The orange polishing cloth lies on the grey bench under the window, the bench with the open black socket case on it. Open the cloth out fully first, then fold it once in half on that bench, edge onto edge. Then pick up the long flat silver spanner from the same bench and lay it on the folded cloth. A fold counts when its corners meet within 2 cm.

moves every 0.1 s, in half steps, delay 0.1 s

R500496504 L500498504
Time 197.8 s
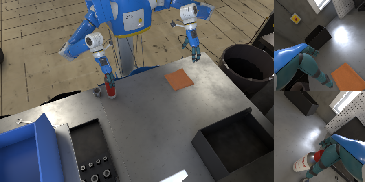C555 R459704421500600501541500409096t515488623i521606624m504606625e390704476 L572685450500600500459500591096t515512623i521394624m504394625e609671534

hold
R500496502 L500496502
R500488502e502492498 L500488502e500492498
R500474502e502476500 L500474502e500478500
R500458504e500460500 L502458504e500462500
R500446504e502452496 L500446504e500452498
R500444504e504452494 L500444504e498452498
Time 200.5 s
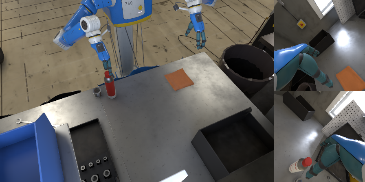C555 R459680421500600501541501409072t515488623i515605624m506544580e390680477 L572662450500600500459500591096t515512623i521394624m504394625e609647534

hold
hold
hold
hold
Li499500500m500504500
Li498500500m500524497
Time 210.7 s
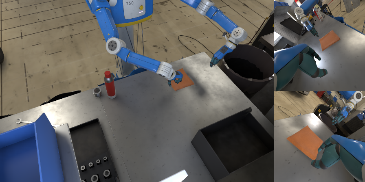C555 R558737436500600500592500539024t515520624i515574625m506543574e467685466 L627725467499600500581501559024t515480625i515426625m506456574e613673552

R494494502
hold
hold
hold
L494496500 B500501500
L492496498 B500502500
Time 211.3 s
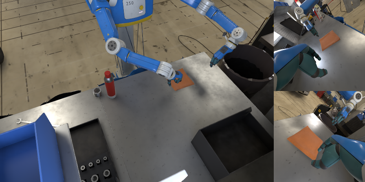C555 R558737436500600500592500539024t515520624i515574625m506543574e466685466 L627725467499600500581501559024t515480625i515426625m506456574e613673552

L490496499 B500504500
L486496497 B500506500
L484496495 B500509500
L482498493 B500510500
L480498493 B500511500
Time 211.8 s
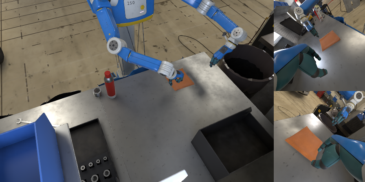C555 R560737437500600500592499539024t515520624i515574625m506543574e469685467 L626725467500600500581500559024t515480625i515426625m506456574e615674553

L475498491 B500512500
L471496492 B500514500
L469496490 B500515500
L469496490 B500516500
L467496488 B500516500
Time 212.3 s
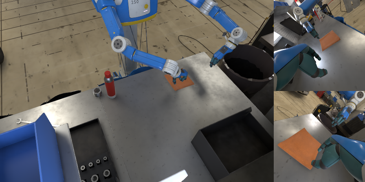C555 R567737440500600500592500539024t515520624i515574625m506543574e475685470 L626725467500600500581500559024t515480625i515426625m506456574e620675555

L465496488 B500517500
L465498488 B500517500
L467498488 B500516500
L467496488 B500516500
L465494488 B500516500
